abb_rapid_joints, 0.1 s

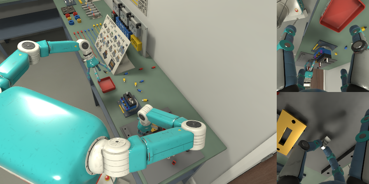R joints 59 59 -90 111 66 -63 -63, 364 -267 32, 0 0 -100, -69 72 0, 8, tips 0 -11 124, 94 0 111, 0 10 124, -96 0 109. L joints 80 36 -87 57 -58 65 60, 567 137 167, -8 -44 -90, 81 49 -32, 126, tips 0 73 123, 73 0 123, 0 -73 123, -73 0 123. Torso joints 587. Base. Camera -145 -409 1057, 59 22 -77, 39 -92 3
T_ROB_R: MoveAbsJ [58.8,58.5,-90.2,110.8,66.1,-63.0,-63.3], vmax, fine, tool0;
T_ROB_R: g_MoveTo 8.2;
T_ROB_R: Set_thumb [0.0,-11.5,123.7];
T_ROB_R: Set_index [93.9,0.0,110.6];
T_ROB_R: Set_middle [0.0,10.2,123.8];
T_ROB_R: Set_ring [-95.9,0.0,108.6];
T_ROB_L: MoveAbsJ [79.6,36.4,-86.7,56.8,-57.7,65.1,60.1], vmax, fine, tool0;
T_ROB_L: g_MoveTo 126.1;
T_ROB_L: Set_thumb [0.0,72.7,123.1];
T_ROB_L: Set_index [72.8,0.0,123.1];
T_ROB_L: Set_middle [0.0,-72.8,123.1];
T_ROB_L: Set_ring [-72.8,0.0,123.1];
Set_torso [587.1];
Set_base [0.0,0.0,0.0];

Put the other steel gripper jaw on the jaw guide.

T_ROB_R: g_MoveTo 0.0;
T_ROB_R: Set_thumb [0.0,-5.5,122.6];
T_ROB_R: Set_index [96.6,0.0,108.1];
T_ROB_R: Set_middle [0.0,4.2,122.8];
T_ROB_R: Set_ring [-95.7,0.0,109.0];
Set_base [0.0,-0.1,0.0];
